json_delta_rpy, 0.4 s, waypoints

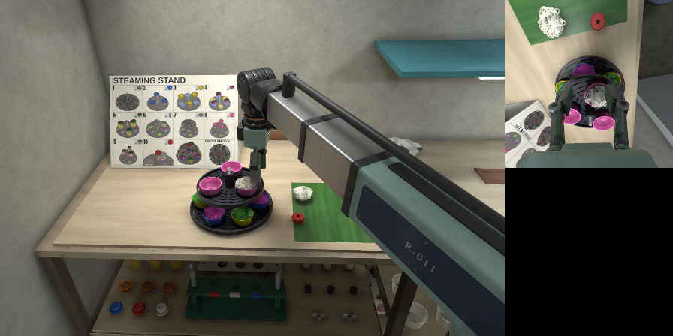R 579 -437 945, 0 0 -100, -19 98 0, 54. Base. Camera 272 268 1456, 35 -76 -55, -91 -40 -3

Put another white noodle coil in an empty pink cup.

{"arm": {"position": {"x": -88.8, "y": -91.1, "z": -63.5}, "rotation": {"roll": 0.4, "pitch": -0.2, "yaw": -6.0}, "grip": 0.64}, "base": {"forward": 0.0, "left": 0.1, "turn_left": 0.0}}
